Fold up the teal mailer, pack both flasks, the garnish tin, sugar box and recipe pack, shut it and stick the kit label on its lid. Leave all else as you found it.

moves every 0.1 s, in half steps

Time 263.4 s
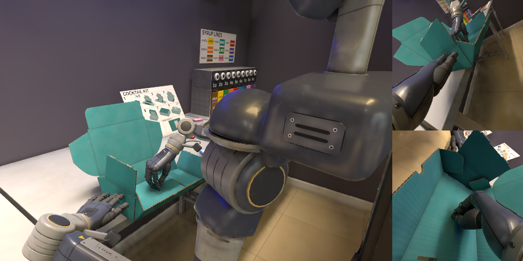C518 R473616445492599494425490435000t513550621i521546624m504549624r487551622l472553609e570581464 L446617389504591540490541409028t555396574i527356596m504350606r482355597l460377585e504612324

Li502500500
hold
Li502500501
Li502500500
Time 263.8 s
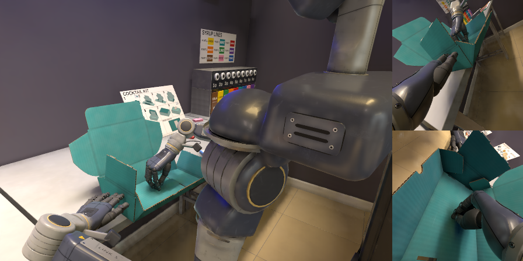C518 R473616445492599494425490435000t513550621i521546624m504549624r487551622l472553609e570581464 L446617389504591541490541409028t555396574i527356596m504350606r482355597l460377585e504612324

hold
Li502499499
Li502500500
hold
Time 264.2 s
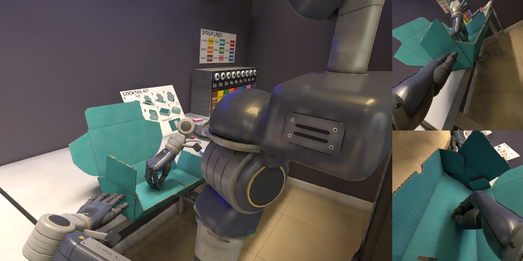C518 R473616445492599494425490435000t513550621i521546624m504549624r487551622l472553609e570581464 L446617389504591541490541409028t555396574i527356597m504350606r482355597l460377585e505612324

hold
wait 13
Li501501500
hold
hold
